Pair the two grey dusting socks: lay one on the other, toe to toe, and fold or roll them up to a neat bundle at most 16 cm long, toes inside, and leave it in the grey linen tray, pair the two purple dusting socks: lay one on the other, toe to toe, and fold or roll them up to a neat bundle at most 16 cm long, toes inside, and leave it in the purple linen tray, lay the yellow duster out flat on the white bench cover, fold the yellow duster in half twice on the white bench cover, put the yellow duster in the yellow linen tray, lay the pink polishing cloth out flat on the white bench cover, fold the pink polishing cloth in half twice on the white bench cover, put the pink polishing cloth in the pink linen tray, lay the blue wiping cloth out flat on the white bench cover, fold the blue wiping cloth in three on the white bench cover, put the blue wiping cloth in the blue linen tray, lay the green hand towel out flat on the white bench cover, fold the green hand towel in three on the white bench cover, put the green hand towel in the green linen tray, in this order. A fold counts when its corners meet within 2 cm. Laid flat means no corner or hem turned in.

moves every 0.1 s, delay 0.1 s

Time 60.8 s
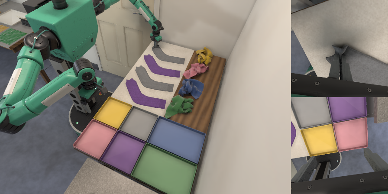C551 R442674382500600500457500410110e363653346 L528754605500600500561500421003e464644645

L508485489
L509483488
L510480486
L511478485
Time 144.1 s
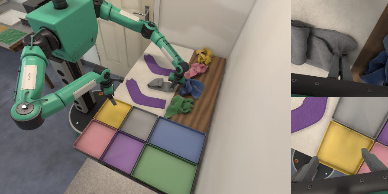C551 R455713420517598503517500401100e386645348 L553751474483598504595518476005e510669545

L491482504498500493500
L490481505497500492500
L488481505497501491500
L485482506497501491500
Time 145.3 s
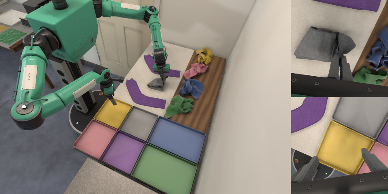C551 R455713420517598503517500401100e386645348 L535735481524597492593475472005e512660576

L483507507497501490500e494514512
L485509506497501490500e490525512
L487510505497501491500e486535513
L488511505497501491500e483539512
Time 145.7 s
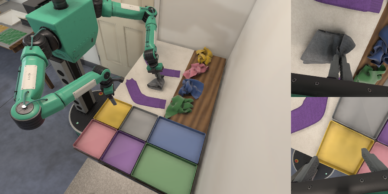C551 R455713420517598503517500401100e386645348 L529738483536593488588462472005e510665580

L491511505498500492500e483535510
L493512505498500492500e484530508
L494512504498500493500e486525507
L495511503498501494500e488521506
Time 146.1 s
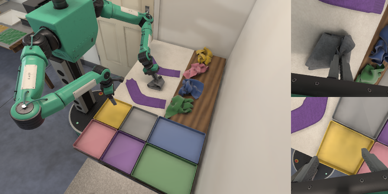C551 R455712420517598503517500401100e386645348 L525743485546588485583452473005e503679585

L497505502e493512503
hold
hold
hold
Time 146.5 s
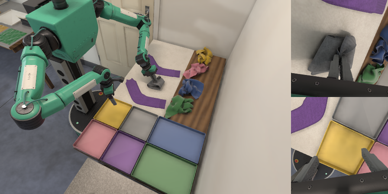C551 R455713420517598503517500401100e386645348 L524746486550585483581447473005e499685587

hold
L499500500500500500514
L499500500500500500508
hold
L499499501
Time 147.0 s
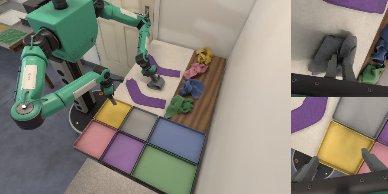C551 R455713420517598503517500401100e386645348 L524746485550585483581447473013e499685587

L499499501500500500513
hold
hold
hold
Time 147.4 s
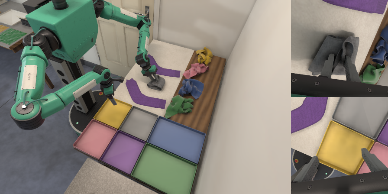C551 R455713420517598503517500401100e386645348 L524746486550585483581447473026e499685587

L499498501
L495492503e496504502
L492485505500500499505e492509506
L488480510e488513511
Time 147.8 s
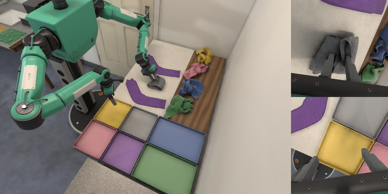C551 R455713420517598503517500401100e386645348 L523744486550585483581447473026e499685587

L486477514500500500503e486514514
L486478521501502502500e484511520
L486480527503504504500e484506525
L487482535504507506500e489492532
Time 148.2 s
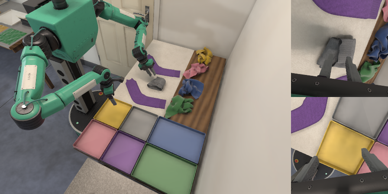C551 R455713420517598503517500401100e386645348 L517735493548586483581449471029e493690594

L489483540505509507500
L492486545506511508500
L494489548507511509500
L497494550507511509506
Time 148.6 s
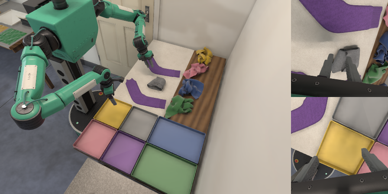C551 R455713420517598503517500401100e386645348 L513729510537592484581460456029e489683609

L498498551506511509503
L498502552506511509500
L498504552507511509500
L499506549507511509500
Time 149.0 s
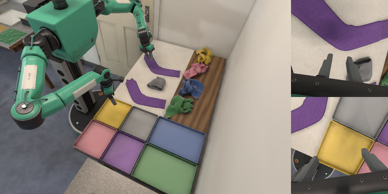C551 R455713420517598503517500401100e386645348 L512729531522597488577475441032e482668627

L500506546506510509500
L501507542505509508500
L501509539505509507503
L501510534505508506500
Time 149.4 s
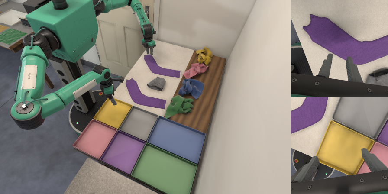C551 R455713420517599503517500401100e386645348 L513732550509599494569489429033e474657637

L500510530504507506500
L500509525504505505500
L500508519503504503500
L499504511502503502500
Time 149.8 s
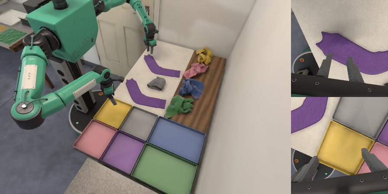C551 R455713420517599503517500401100e386645348 L513736562501600499563499422035e471652640

L499501504501501501504
L499499500500500500500
L499499499500500499497
hold
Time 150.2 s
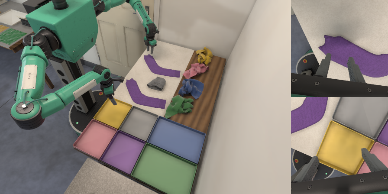C551 R455713420517599503517500401100e386645348 L513737564500600500561500421039e470652641

L499499500500500500500
hold
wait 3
L499499499
L499499498
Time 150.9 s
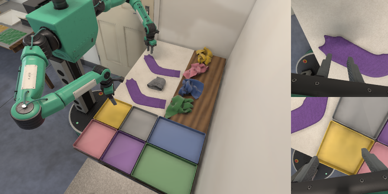C551 R455713420517599503517500401100e386645348 L513737564500600500561500421036e470652641

hold
hold
hold
R505500506501502501496
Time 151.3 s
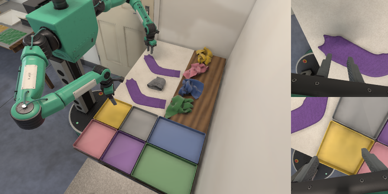C551 R455713420517599503517500401100e386645348 L513737563500600500561500421036e470652641

R512500512501503501492
R519501517502504501500
R522502520503505501496
R525503523504506502500
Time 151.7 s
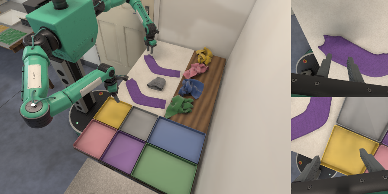C551 R461713425515599505512503401088e394646350 L513737563500600500561500421036e470652641

R528504525504506502496
R532506528504507501500e540507520
R535508529504508501496
R537509530504508502500
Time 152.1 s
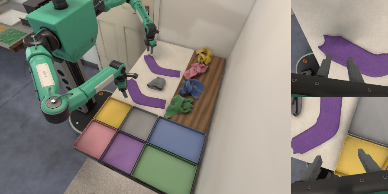C551 R476716438513599509501509400080e413650359 L513737563500600500561500421036e470652641

R539510531505508502496
R539510531505509501500
R539510531505509501496
R538513531505509502500
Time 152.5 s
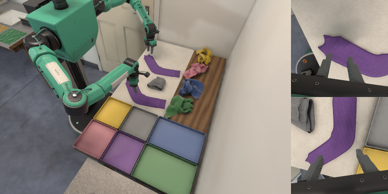C551 R491720449511598513489515402072e425655368 L513737563500600500561500421036e470652641

R537516531505509502496
R536518528505508501500
R533519526505508501496
R530519523504507501500
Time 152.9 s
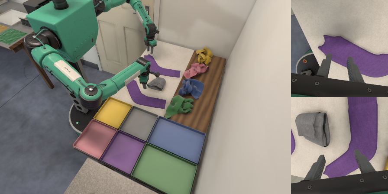C551 R506727462510598519477521405064e437661382 L513737563500600500561500421036e470652641

R528520521504507501496
R524520517504506500500
R519520514503506500496
R515517509502505500500
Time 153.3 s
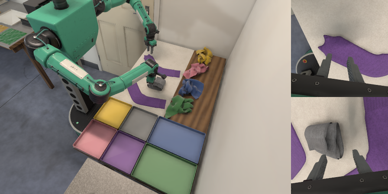C551 R518736471509597524468525409056e444667394 L513737563500600500561500421036e470652641

R512514506502504500500
R507507503
hold
R498499500
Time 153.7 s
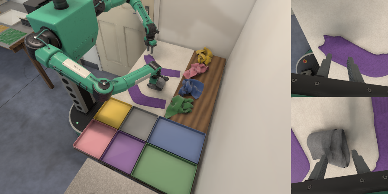C551 R523741473510596525463527411056e446671400 L513737563500600500561500421036e470652641

hold
hold
hold
R499499499
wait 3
R501505502499500501506
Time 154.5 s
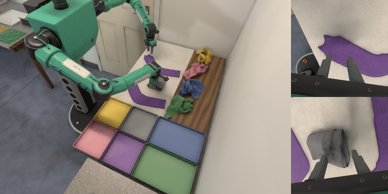C551 R522741473510596525463527411056e446671400 L513737563500600500561500421036e470652641

R503511504498501501510
R505517507497501501500
R505519506497501501500
R503518505
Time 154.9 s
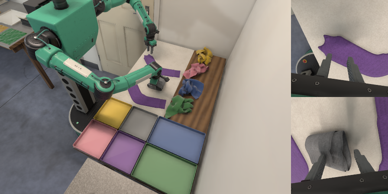C551 R524745475509597523462524411066e448673405 L513737563500600500561500421036e470652641

R502514502499501500500
R500508500
hold
hold
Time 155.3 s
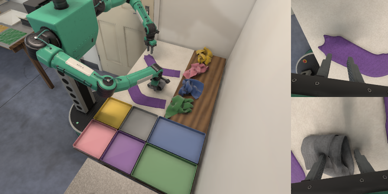C551 R525752476508597521461522411066e449675409 L513737563500600500561500421036e470652641

hold
R500500501501500499491
R501500503503500498482
R501500504504500498500
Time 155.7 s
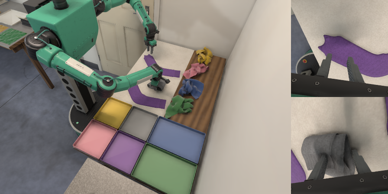C551 R526752477509597522462524411049e449675409 L513737563500600500561500421036e470652641

R501500504504500498492
R501499504505500497500
R501499503506500497492
R501500503508500497500
